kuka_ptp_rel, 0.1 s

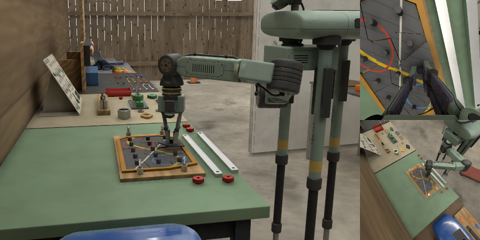R joints -77 106 80 117 -109 -92 -113, 628 118 54, 0 0 -100, -95 32 0, 12. Torso joints 616. Base. Camera 864 1446 428, -19 -96 -22, -98 19 0

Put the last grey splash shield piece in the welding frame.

PTP_REL {A1 -0.02, A2 -0.25, A3 0.35, A4 0.06, A5 0.38, A6 0.19, A7 0.06}
GRIP(0.0)
